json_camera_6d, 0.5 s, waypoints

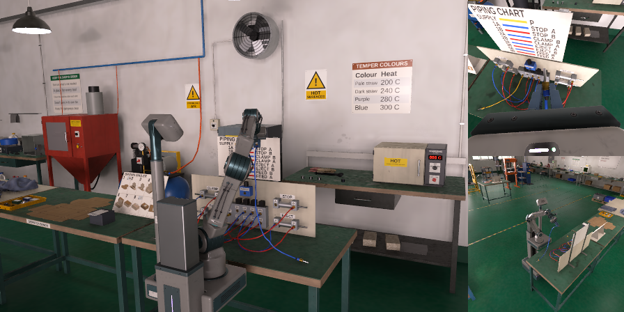R 117 -57 1989, 16 58 80, 98 -1 -19, 14. Base. Camera 1625, -3 -99 -16
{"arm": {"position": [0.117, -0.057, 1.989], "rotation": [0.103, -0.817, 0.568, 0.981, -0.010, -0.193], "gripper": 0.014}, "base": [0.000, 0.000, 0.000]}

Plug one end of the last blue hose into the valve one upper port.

{"arm": {"position": [-0.008, 0.069, 2.072], "rotation": [0.077, -0.689, 0.721, 0.993, -0.011, -0.116], "gripper": 0.000}, "base": [0.000, 0.000, 0.000]}
